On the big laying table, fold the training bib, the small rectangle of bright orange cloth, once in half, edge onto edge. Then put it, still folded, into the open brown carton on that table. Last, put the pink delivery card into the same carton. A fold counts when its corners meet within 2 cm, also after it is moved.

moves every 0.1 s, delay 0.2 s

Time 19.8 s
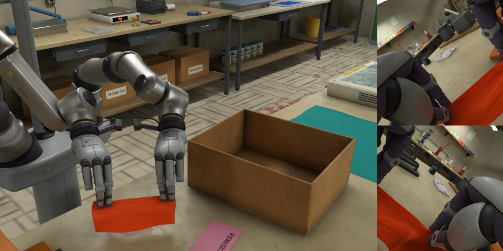C524 R457625435513590459534457416000t517543638i523558639m505555638r489528571 L491623440505590456498544590000t517457637i523443638m506445637r489472571

R500500500
hold
hold
hold
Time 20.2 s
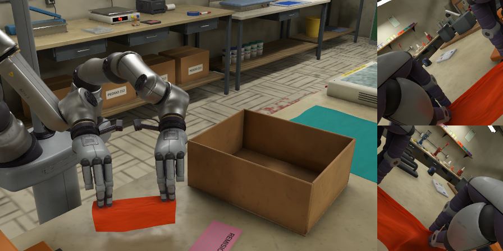C524 R457625435514590459534457417000t517543638i523558639m506555638r489528571 L491623440505590456498544590000t517457637i523443638m506445637r489472571

hold
hold
hold
hold
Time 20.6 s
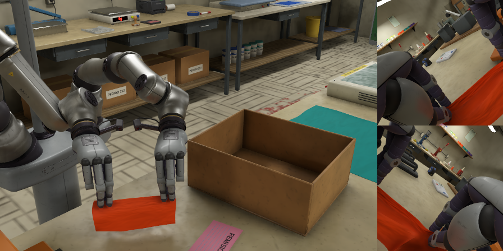C524 R457625435514590459534457417000t517543638i523558639m506555638r489528571 L491623440505590456498544590000t517457637i523443638m506445637r489472571

hold
hold
hold
hold
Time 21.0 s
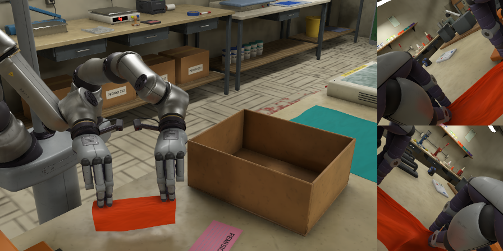C524 R457625435514590459534457417000t517543638i523558639m505555638r489528571 L491623440505590456498544590000t517457637i523443638m506445637r489472571

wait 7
R499500499 L501500500
R497500499
R497500499
R497500500
L501500500
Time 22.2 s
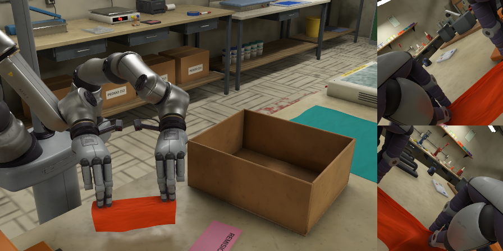C524 R456625435514590459534457417000t517543638i523558639m505555638r489528571 L491623440504590456498544590000t517457637i523443638m506445637r489472571

hold
hold
hold
hold
